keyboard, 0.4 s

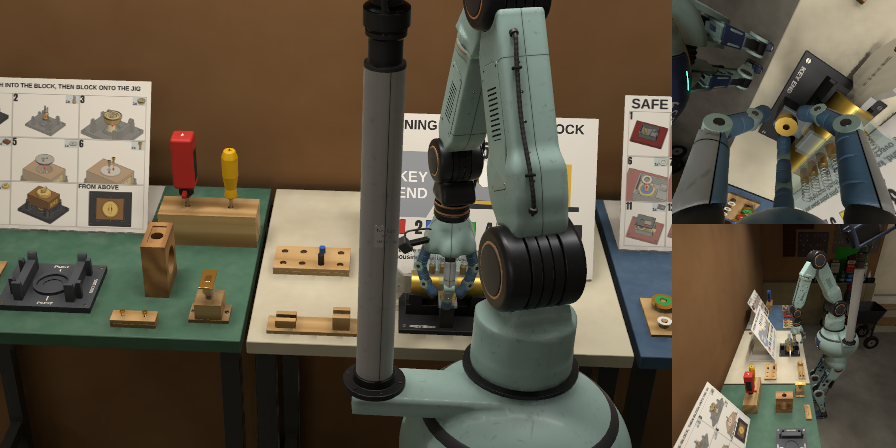R 198 1085 1527, -1 100 -9, 5 9 99, 35, tips 0 -25 147, 21 13 147, -23 13 147. Base. Camera 1163, 0 53 85, 100 -1 0

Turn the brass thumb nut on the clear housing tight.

> d1 f1 s1 i3 q5
